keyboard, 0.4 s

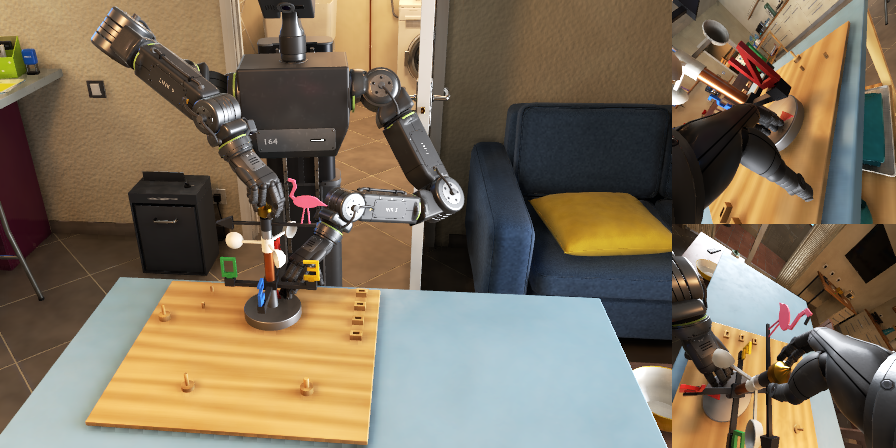R -148 539 1087, -2 100 1, 80 2 -60, 30, tips 13 18 104, 20 62 105, 5 60 105, -8 33 50, -18 33 45. L -88 759 1150, -7 99 -15, 77 15 62, 81, tips 13 10 103, 18 -89 104, 3 -90 105, -11 -90 102, -24 -88 86. Base. Camera 797, -1 47 88, 100 2 0

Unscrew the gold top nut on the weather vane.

R> a1 e38 x3 thumb 0 4 0 index 0 -4 0 middle 0 -4 0 ring 0 0 3 little 0 0 4 L> d1 x8
